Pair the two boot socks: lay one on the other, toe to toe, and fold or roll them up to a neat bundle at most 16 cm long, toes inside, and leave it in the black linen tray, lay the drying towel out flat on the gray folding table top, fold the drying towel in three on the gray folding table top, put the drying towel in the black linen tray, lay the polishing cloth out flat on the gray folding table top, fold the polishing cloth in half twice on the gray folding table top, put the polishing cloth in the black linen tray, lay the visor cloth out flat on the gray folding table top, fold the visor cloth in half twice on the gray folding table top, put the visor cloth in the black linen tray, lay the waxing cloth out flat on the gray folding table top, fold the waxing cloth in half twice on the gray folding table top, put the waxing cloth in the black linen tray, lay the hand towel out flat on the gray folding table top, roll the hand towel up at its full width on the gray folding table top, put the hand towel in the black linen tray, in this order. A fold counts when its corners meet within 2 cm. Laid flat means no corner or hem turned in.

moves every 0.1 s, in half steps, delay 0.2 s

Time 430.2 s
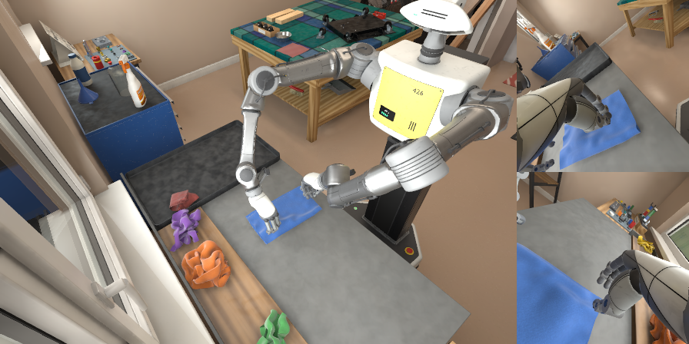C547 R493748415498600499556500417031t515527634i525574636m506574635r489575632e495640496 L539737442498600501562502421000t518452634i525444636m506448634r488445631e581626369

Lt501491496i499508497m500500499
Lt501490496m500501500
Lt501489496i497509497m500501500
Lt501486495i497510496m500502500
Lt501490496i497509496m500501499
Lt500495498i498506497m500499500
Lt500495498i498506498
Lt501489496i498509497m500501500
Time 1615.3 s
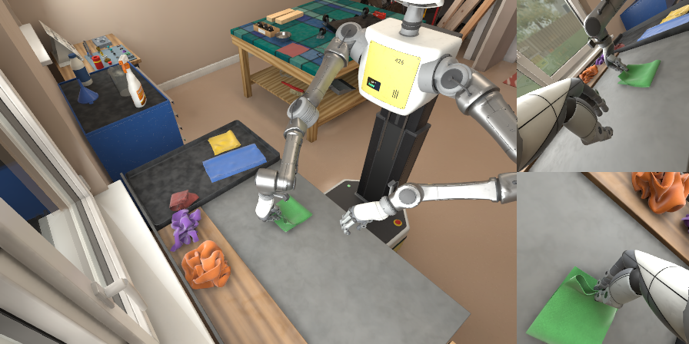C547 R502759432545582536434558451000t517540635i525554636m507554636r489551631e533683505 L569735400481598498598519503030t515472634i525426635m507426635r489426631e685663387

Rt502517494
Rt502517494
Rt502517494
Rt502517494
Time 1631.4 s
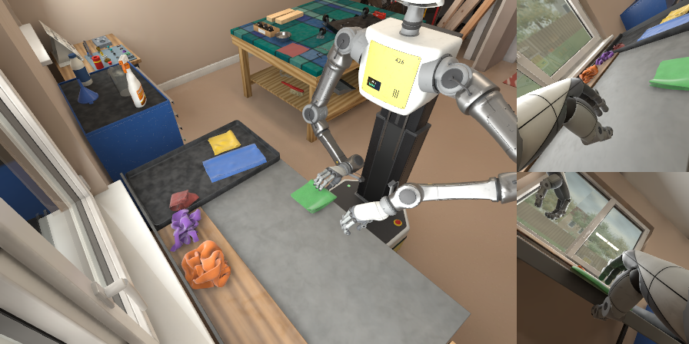C547 R553769470429550451459414470051t513516634i525584635m506584635r488585631e558732573 L569735400481598498598519503030t515472634i525426635m507426635r489426631e684663387

hold
hold
R502496504t500502500i500499501m500499501r500498500
R502494504t501505500i500496501m500496501r500495500
R505494503m500495500
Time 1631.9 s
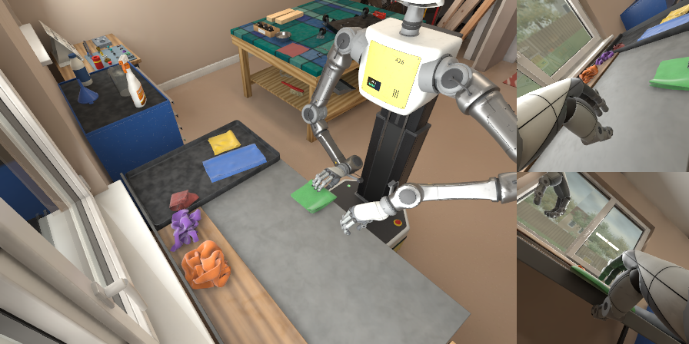C547 R552769469429550451459414470051t513516634i525584635m506584635r488585631e557732573 L569735400481598498598519503030t515472634i525426635m507426635r489426631e684663387

R505496503t501505500i500494500m500494500r500495500
R505496503t501504500i500494500m500494500r500495500
R502494504t501504500i500493500m500495500r500495500
R504494505t501504500i500494500m500494500r500495500
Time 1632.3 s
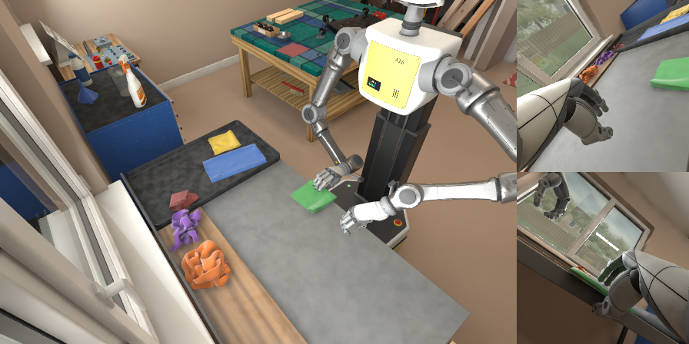C547 R553768470429551451459414470042t514521634i525580636m506580635r488580631e557732573 L569735400481598498598519503030t515472634i525426635m507426635r489426631e684663387

R504494505t501504500i500493500m500494500r500495500
R504494505t501504500i500493500m500495500r500495500
R502494504t501504500i500493500m500494500r500495500
R502496504t501504500i500493500m500494500r500495500
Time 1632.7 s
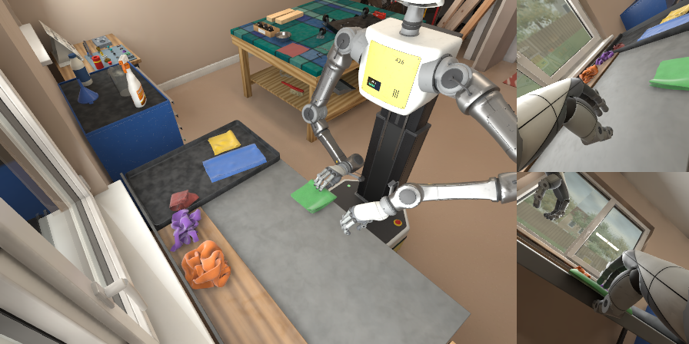C547 R553767470429551451459414470029t515526634i525571636m506572636r488574631e557732574 L569735400481598498598519503030t515472634i525426635m507426635r489426631e684663387

R502496504t501504500i500493500m500494500r500495500
R503496502t501504500i500493499m500494499r500495500
Rt501504500i500493499m500494499r500495500
Rt501504500i500494500m500495500r500495500
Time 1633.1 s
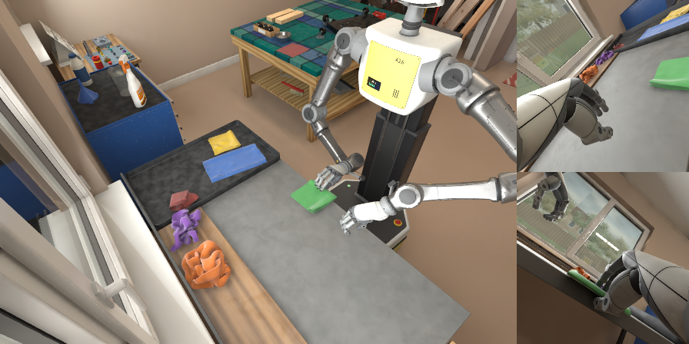C547 R554766470429551451459414470017t515531634i525563636m506565636r488567631e557732574 L569735400481598498598519503030t515472634i525426635m507426635r489426631e684663387

Rt501505500i500495500m500496500r500495500
Rt501505500i500494499m500496500r500495500
Rt501505500m500495500r500495500
Rt501506500m500495500r500495500
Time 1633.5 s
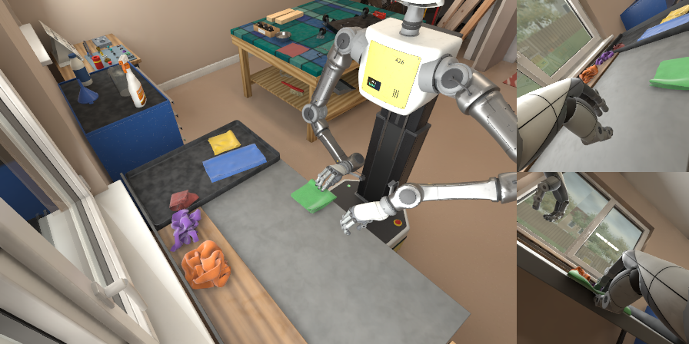C547 R554766470429550451459414470006t516535634i525556636m506559635r488561631e557732574 L569735400481598498598519503030t515472634i525426635m507426635r489426631e684663387

Rt501507500m500494500r500495500
Rt501507498i498495498m500498498r500495500
R500500503t502512496i497493497m500495497r500496500
Rt502516495i497491497m499494497
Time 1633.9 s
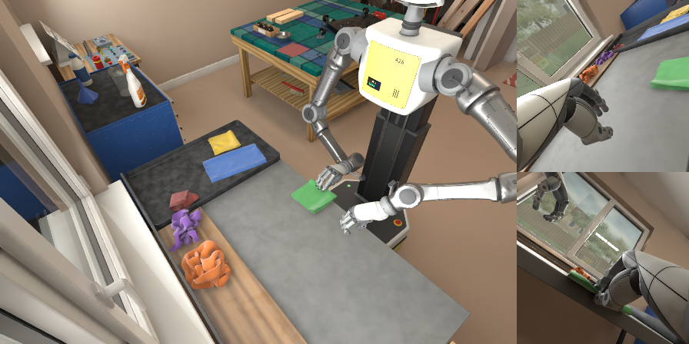C547 R554766470429550451459414470003t516536636i526554636m507556637r488555632e557732574 L569735400481598498598519503030t515472634i525426635m507426635r489426631e684663387

Rt502515496
Rt502515496
Rt502515496
Rt502515496
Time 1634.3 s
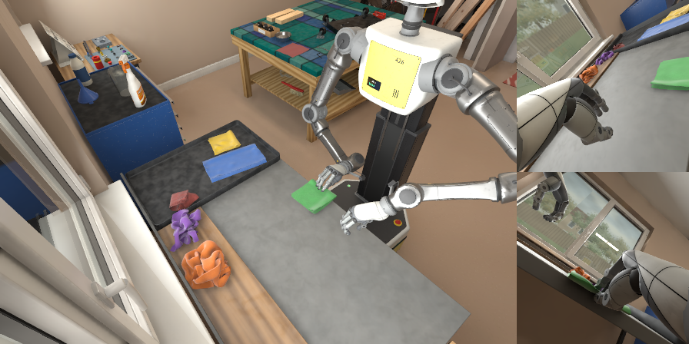C547 R554766470429550451460414470001t516538635i526554636m506556637r488553632e557732574 L569735400481598498598519503030t515472634i525426635m507426635r489426631e684663387

Rt502519493i497489495m500492496
Rt502521493i496487495
Rt502522493
Rt502521493
Rt502522493
Rt502522492
Rt502522492
Rt502521492
Rt502521492
Rt502521493
Rt502522493
R500498503t502522493
R500486503500500497500t502522492m499492496
R499470504502498494500t502521492
R498448503507498490500t502521492e476490513
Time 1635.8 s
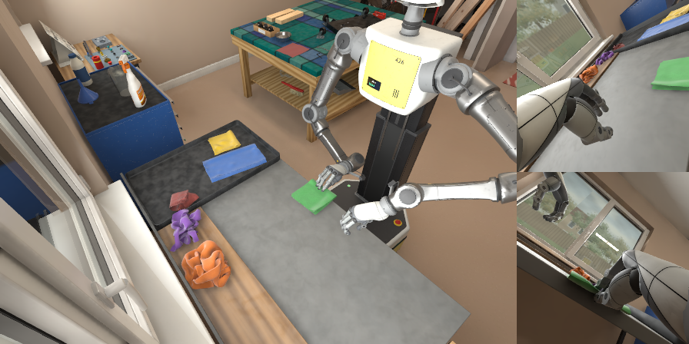C547 R554765470429550451460414470001t516538635i526554636m507556637r488553632e557732574 L569735400481598498598519503030t515472634i525426635m507426635r489426631e684663387

R492432501509500487500t502521493
R478426499511500484500t502521493
R468426497513500482500t502521493
R456428496513500482500t502521493e463484504
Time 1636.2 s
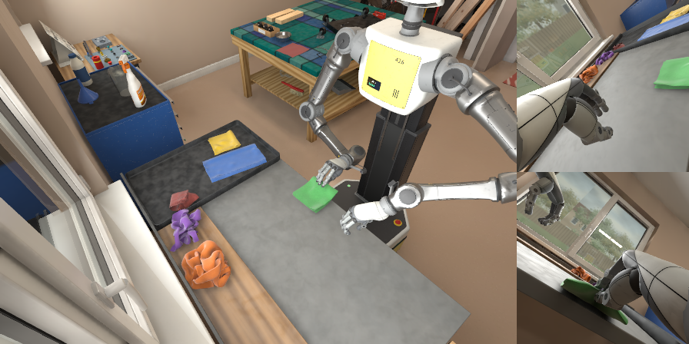C547 R553756471433557453454418466000t517539635i526554636m506555637r488552632e553730577 L569735400481598498598519503030t515472634i525426635m507426635r489426631e684663387

R452432495513500482500t502521493
R450440499511502484500t502521493
R451448500510502485500t502521493e469482493
R452454503508504489500t502521493
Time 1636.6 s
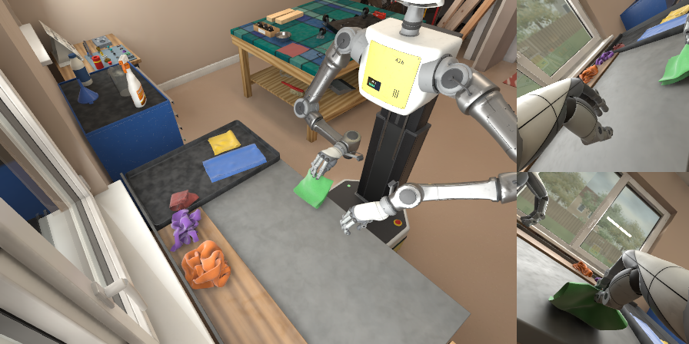C547 R545742470442571460443429458000t516539635i526554636m506555637r488552632e546727579 L569735400481598499598519503030t515472634i525426635m507426635r489426631e684663387

R449456506507504490500t502521493
R445456508504504491500t502521493
R441458510504504491500t502521492e461474500
R438458512506504492500t502521492
